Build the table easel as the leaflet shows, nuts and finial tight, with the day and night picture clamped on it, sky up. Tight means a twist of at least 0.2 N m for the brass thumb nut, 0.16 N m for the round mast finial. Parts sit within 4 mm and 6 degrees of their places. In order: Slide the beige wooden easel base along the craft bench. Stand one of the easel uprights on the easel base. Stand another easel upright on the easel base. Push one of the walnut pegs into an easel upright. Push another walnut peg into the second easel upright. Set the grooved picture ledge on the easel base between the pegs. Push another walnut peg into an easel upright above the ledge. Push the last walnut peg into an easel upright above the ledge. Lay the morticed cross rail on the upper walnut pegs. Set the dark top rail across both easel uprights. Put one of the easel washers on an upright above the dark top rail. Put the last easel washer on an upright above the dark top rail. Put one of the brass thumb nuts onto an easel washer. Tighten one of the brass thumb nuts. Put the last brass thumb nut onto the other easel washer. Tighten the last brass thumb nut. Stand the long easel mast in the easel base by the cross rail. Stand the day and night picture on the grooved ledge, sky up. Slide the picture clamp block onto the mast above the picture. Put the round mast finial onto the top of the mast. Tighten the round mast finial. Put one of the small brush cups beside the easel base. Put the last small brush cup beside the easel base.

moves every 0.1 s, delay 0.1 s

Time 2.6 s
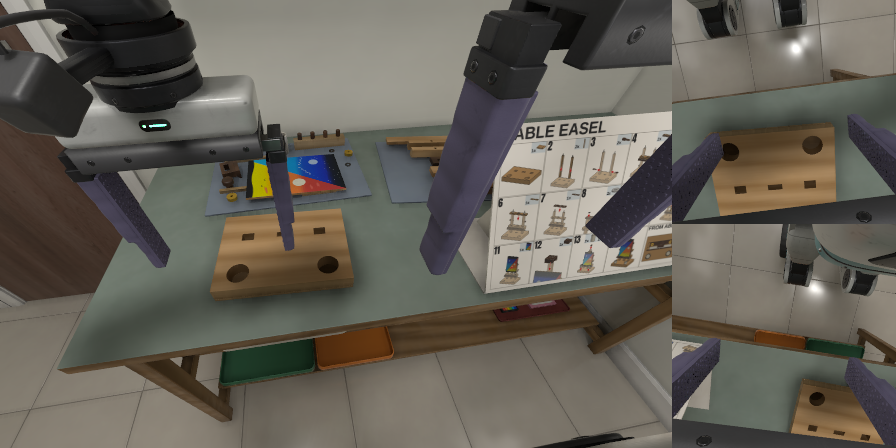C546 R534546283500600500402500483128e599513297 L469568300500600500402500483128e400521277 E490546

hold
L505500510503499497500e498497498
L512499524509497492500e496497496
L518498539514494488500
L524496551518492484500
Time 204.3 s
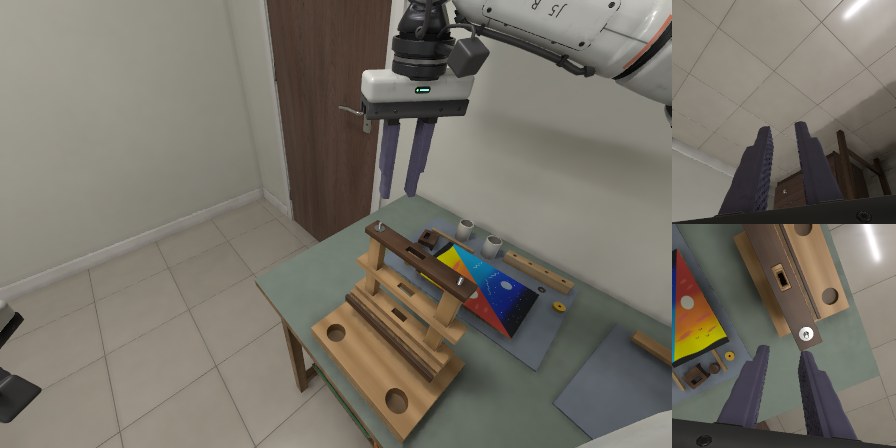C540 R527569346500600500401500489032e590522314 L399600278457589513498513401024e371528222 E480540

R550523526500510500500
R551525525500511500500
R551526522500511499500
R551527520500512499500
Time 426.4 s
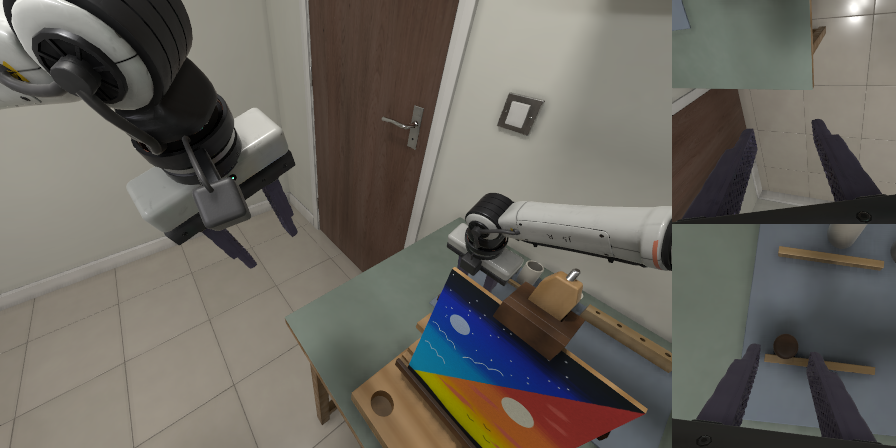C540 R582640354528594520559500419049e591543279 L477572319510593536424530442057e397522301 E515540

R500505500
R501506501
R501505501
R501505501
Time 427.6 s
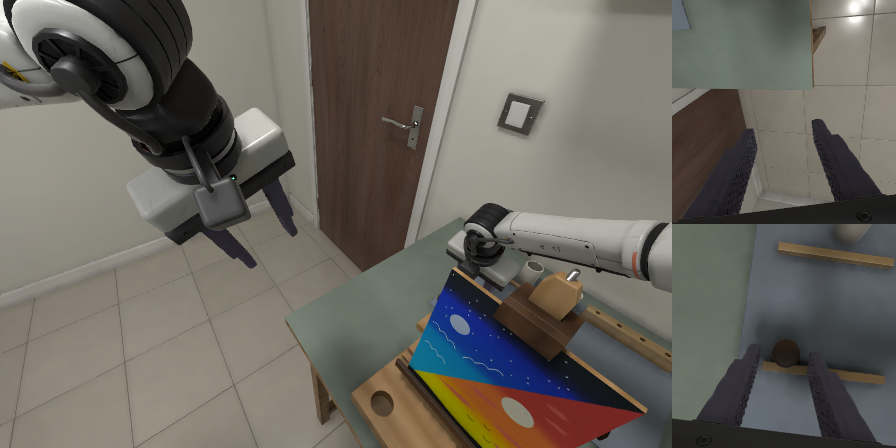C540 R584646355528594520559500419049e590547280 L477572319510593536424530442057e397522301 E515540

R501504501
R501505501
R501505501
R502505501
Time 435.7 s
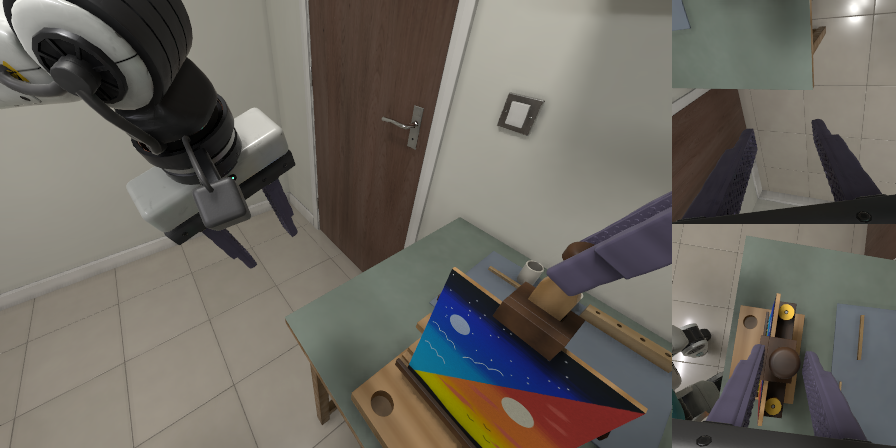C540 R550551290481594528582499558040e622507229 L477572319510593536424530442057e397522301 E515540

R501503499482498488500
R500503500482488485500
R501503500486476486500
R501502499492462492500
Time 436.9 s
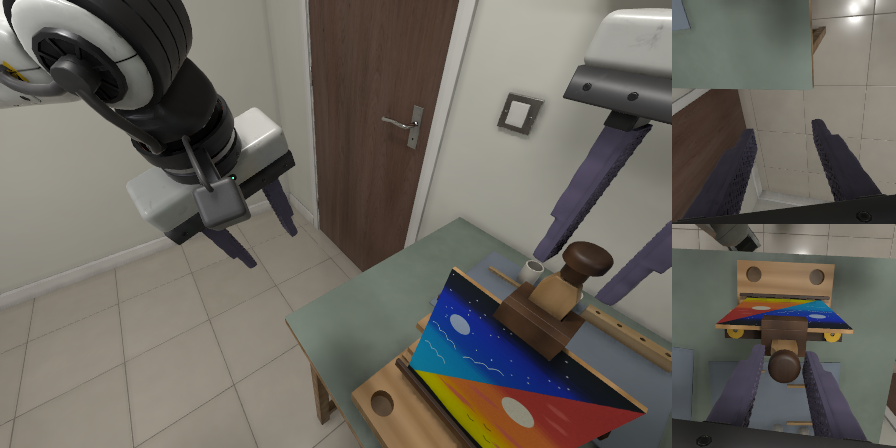C540 R551552290500600500443500582040e611507250 L477572320510593536424530442057e397522301 E515540

R500500500500448500500e500499499
R500500500500448500500e500500500
R500500500500447500500e500500500
R500500500500450500500
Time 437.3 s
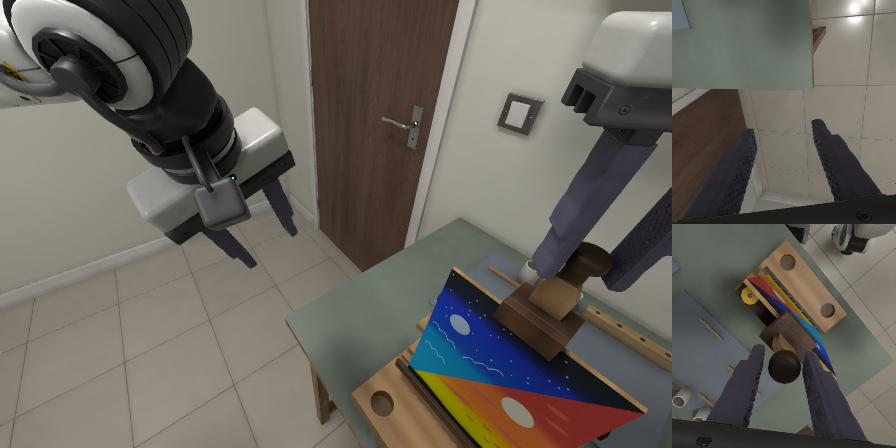C540 R551552290500600500401500516040e611507250 L477572319510593536424530442057e397522301 E515540

R500500500500455500500e501507505
R500501500500465500500
R500500500500477500484
R500500500500488500500
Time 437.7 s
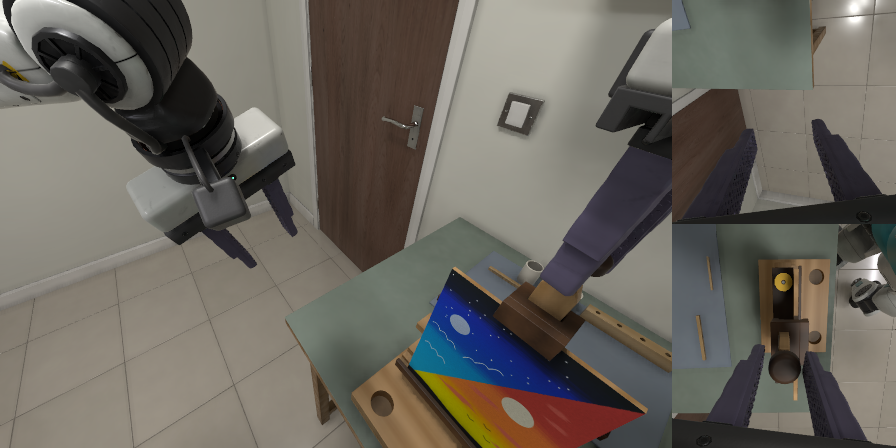C540 R551552290500600500413500451040e611509252 L477572319510593536424530442057e397522301 E515540

hold
hold
hold
hold
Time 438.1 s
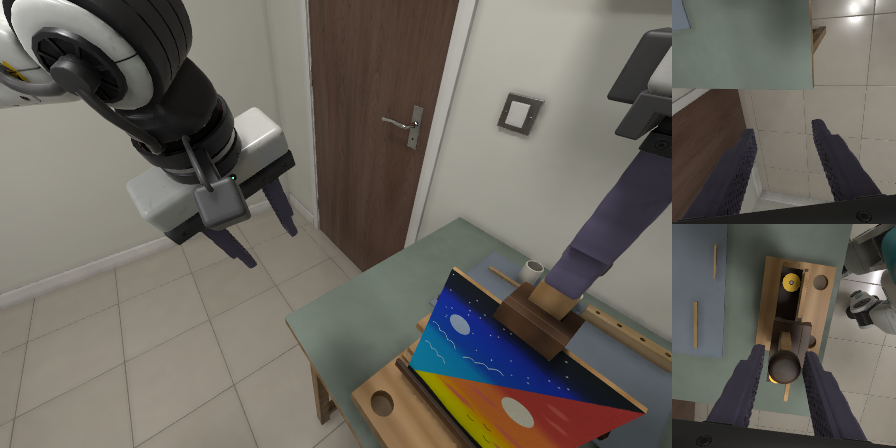C540 R551552290500600500418500442040e611510253 L477572319510593536424530442057e397522301 E515540

hold
hold
hold
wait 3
R500500500500524500500
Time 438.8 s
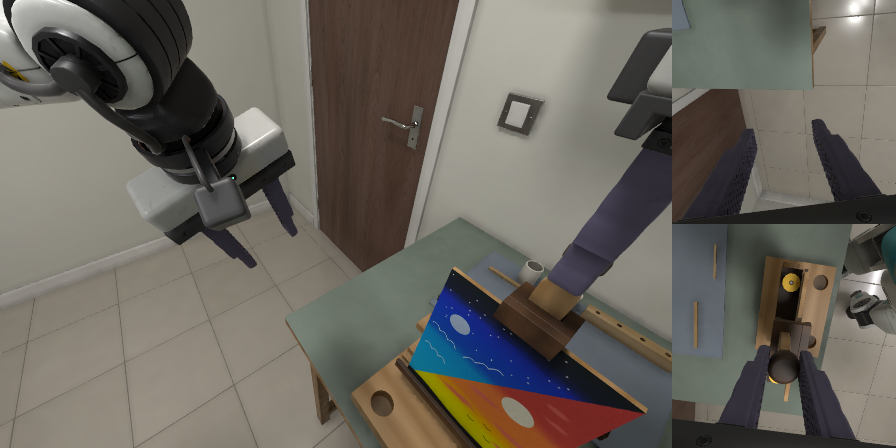C540 R551552290500600500418500442029e611510253 L477572319510593536424530442057e397522301 E515540

R500500500500547500500e499487491
R500500500500555500500
R500500500500556500500
R500500500500556500500e496486489
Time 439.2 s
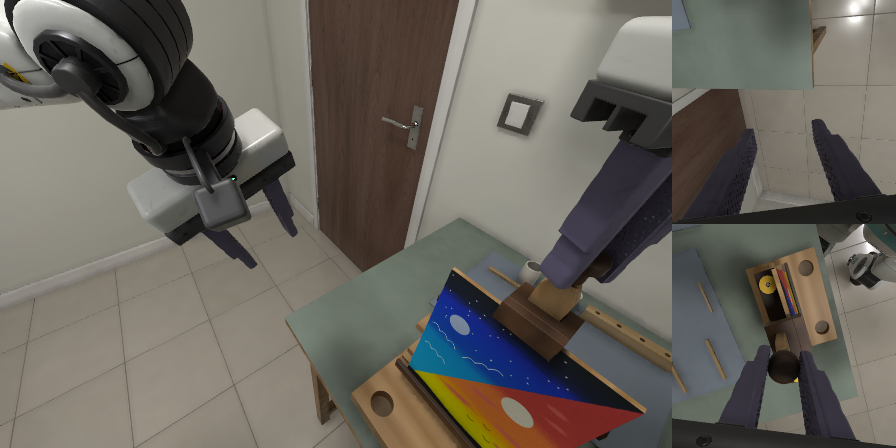C540 R551552290500600500400500495029e611506250 L477573320510593536424530442057e397523301 E515540

R500500500500555500500
R500500500500555500500e496486490
R500500500500556500500
R500500500500556500500e494486490
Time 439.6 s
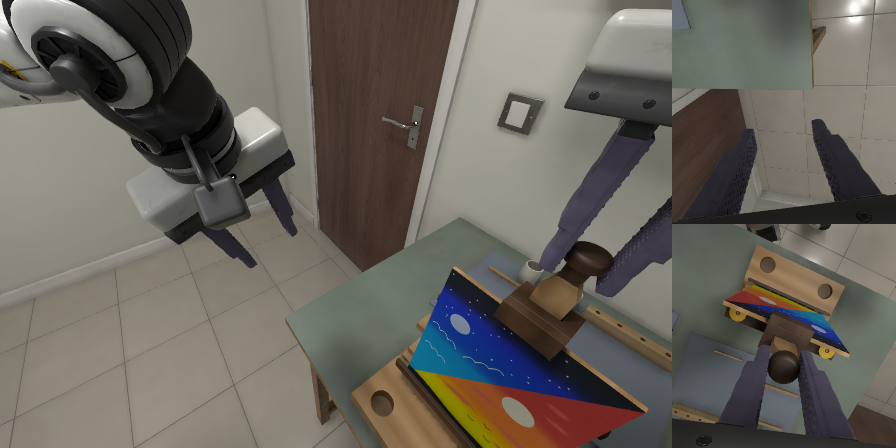C540 R551552290500600500430500572029e610500245 L477572320510593536424530442057e397522301 E515540

R500500500500556500500
R500500500500556500500e493485489
R500500500500555500500
R500500500500555500500e491485489
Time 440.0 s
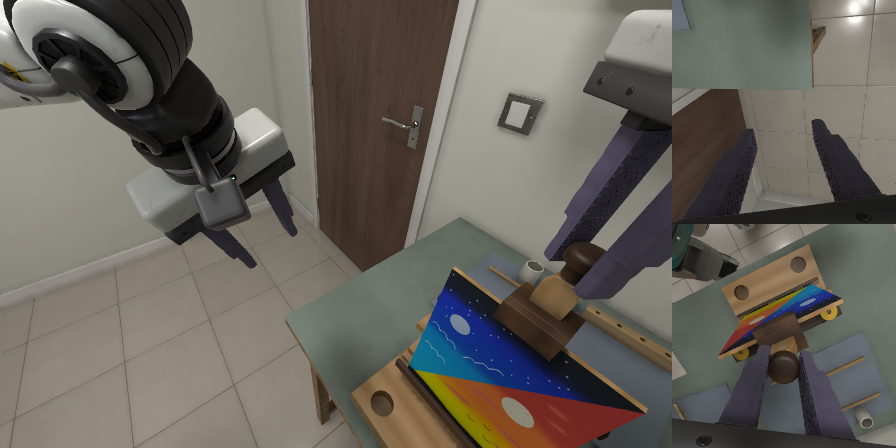C540 R551552290500600500508500600029e607494241 L477572319510593536424530442057e397522301 E515540

R500500500500556500500
R500500500500556500500e489485488
R500500500500555500500e492490491
R500500500500555500500e495495495
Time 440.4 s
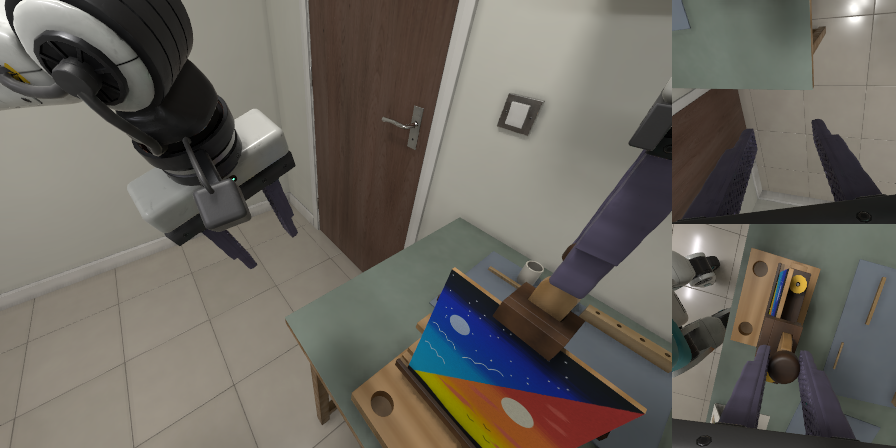C540 R551552290500600500580500560029e603488236 L477573319510593536424530442057e397523301 E515540

R500500500500556500500e498498499
R500500500500556500500e501501501
R500500500500556500500e502502501
R500500500500556500500e500499499
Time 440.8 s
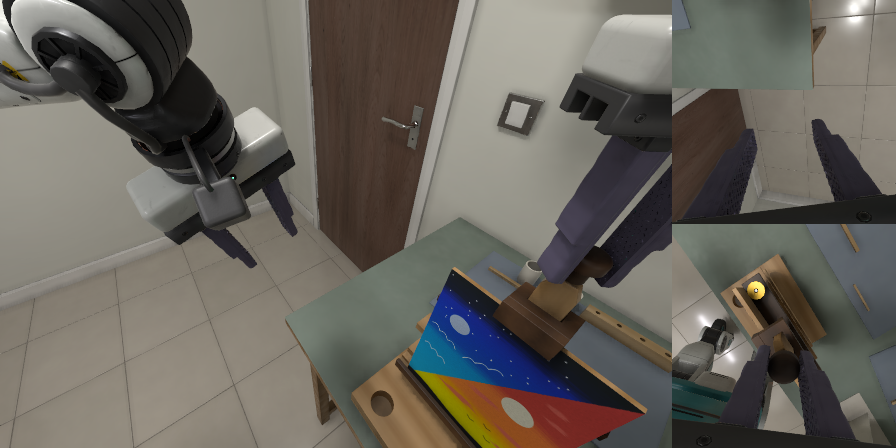C540 R551552290500600500598500479029e602486235 L477572320510593536424530442057e397522301 E515540

R500500500500555500500e499498499
R500500500500555500500e500500500
R500500500500556500500e502502501
R500500500500556500500e499499499
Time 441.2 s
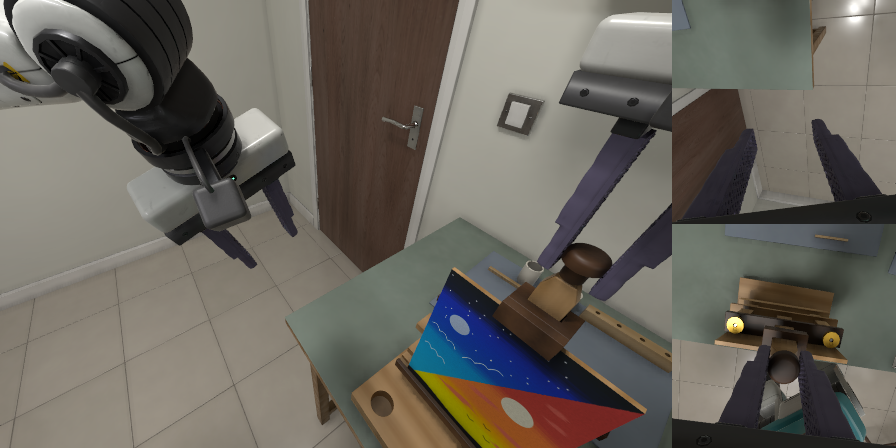C540 R551552290500600500550500413029e602486235 L477572319510593536424530442057e397522301 E515540

R500500500500552500515
R500500500500532500509
R500500500500511500500
hold
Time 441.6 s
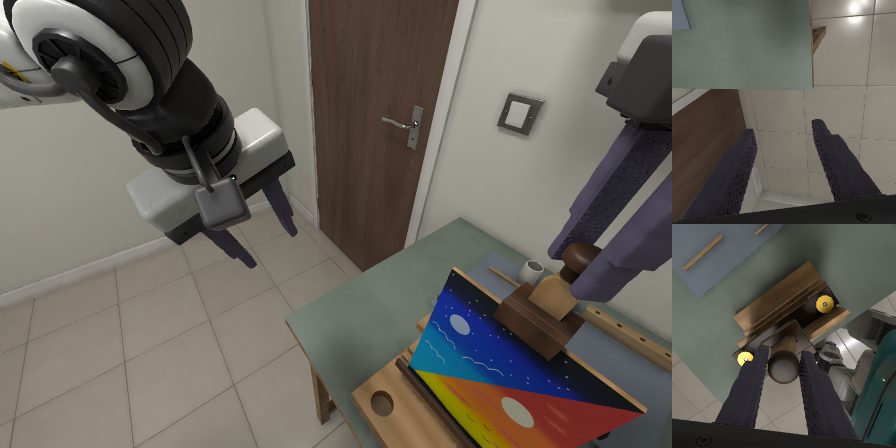C540 R551552290500600500482500402043e600484233 L477572320510593536424530442057e397522301 E515540

hold
hold
hold
hold
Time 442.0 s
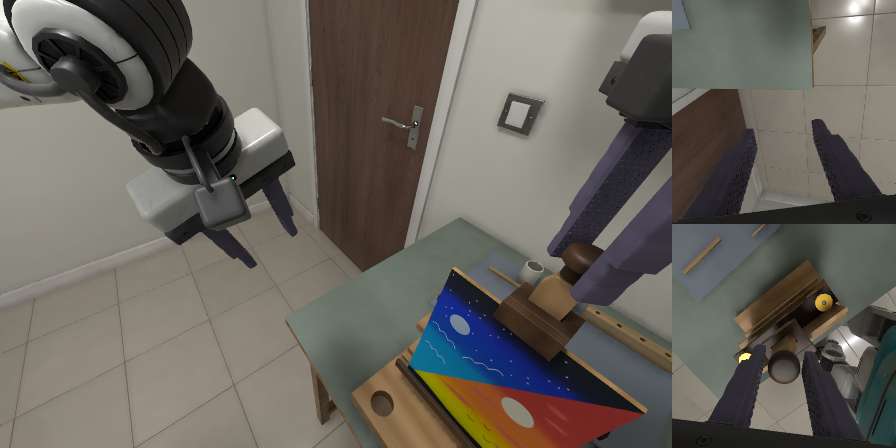C540 R551552290500600500480500402038e600484233 L477572319510593536424530442057e397522301 E515540

R500500500500475500500
R500500500500451500500
R500500500500443500500
R500500500500442500500e510514512
